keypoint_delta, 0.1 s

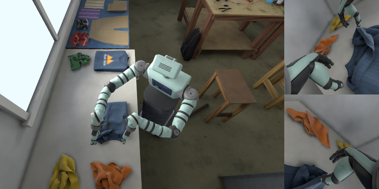R -256 1050 271, -1 100 2, -32 1 -95, 50, tips 13 8 105, 18 71 105, 3 71 105. L -51 1049 288, 0 99 11, 43 -9 90, 50, tips 13 -8 105, 18 -71 105, 3 -71 105. Base. Camera 1932, 5 85 53, 100 -6 0

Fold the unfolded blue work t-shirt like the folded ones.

R501490502503501500500499491t500500500i500500500m500500500 L499490503502503497499500489t500500500i500501500m500500500
